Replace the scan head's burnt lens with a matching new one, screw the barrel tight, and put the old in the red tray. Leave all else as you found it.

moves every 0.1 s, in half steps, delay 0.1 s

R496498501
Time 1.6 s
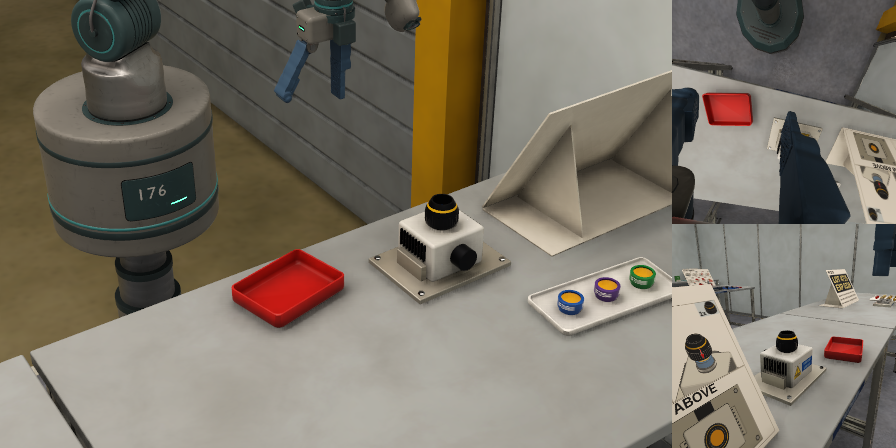C533 R496707662500600500587500549090e423595702

B501503500
B504510500
B507520500
B511530500
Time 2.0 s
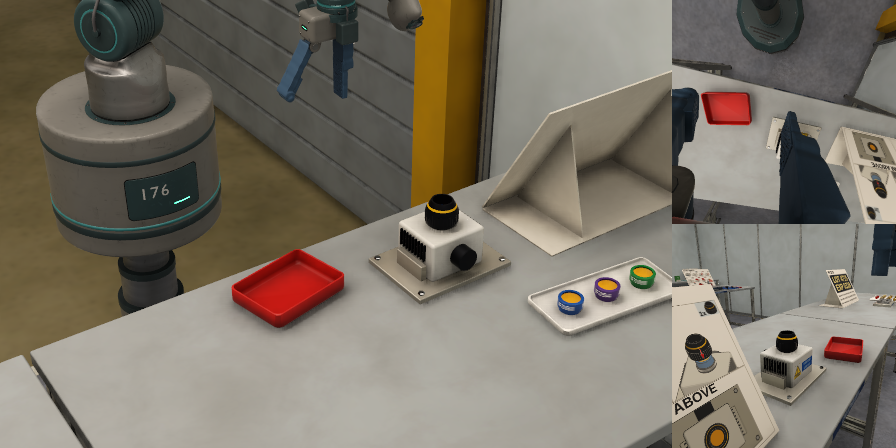C533 R498706662500600500587500549090e425595702

B515539500
B517547500
B519553500
B521558500
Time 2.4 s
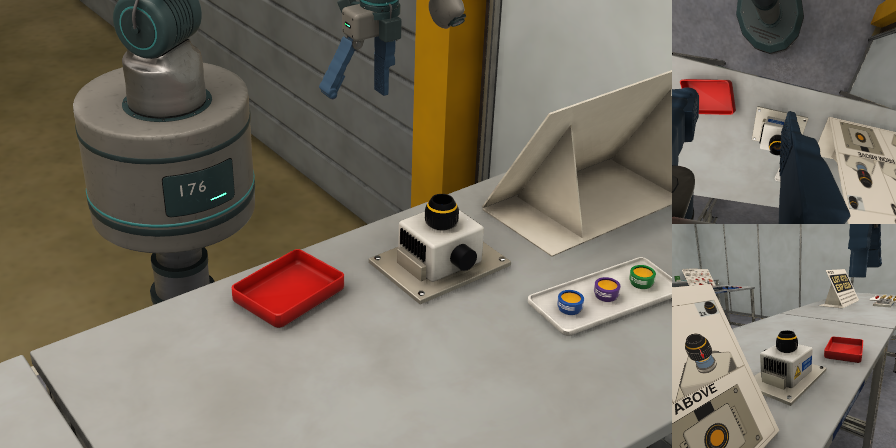C533 R521707666500600500587500549090e449595706

B523561500
B523563499
B523563499
B522560500
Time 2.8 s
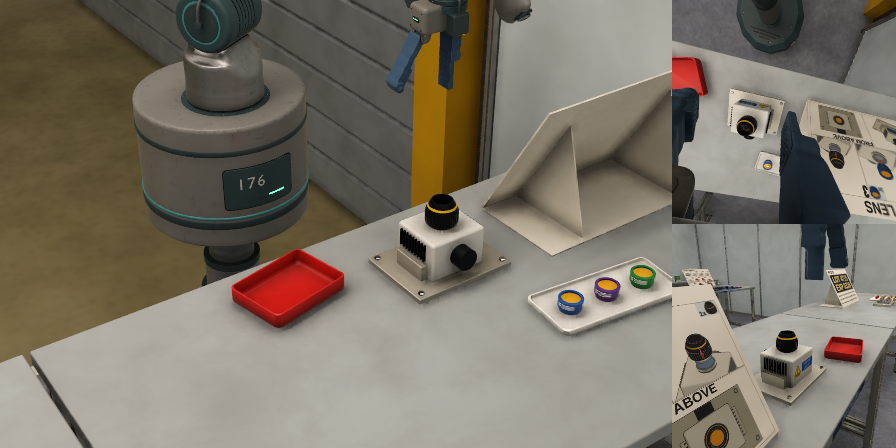C533 R546707670500600500587500549090e470595709

R496496501 B521556500
B519552500
B516545500
B513537500
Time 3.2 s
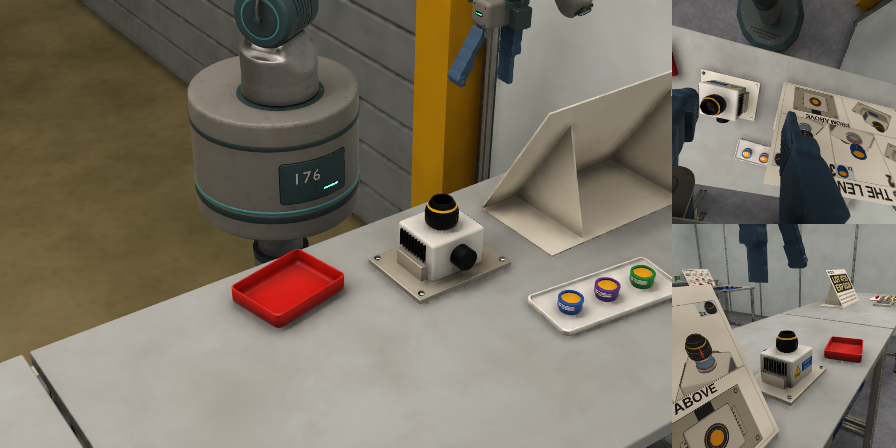C533 R571707674500600500587500549090e496595714

B510527500
B507517500
B503508500
hold
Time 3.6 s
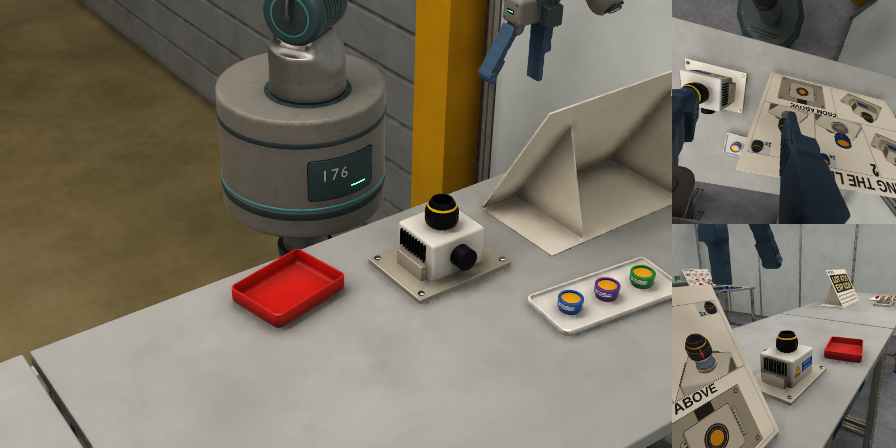C533 R582707676500600500587500549090e509595716

hold
hold
hold
R485500488500506500500
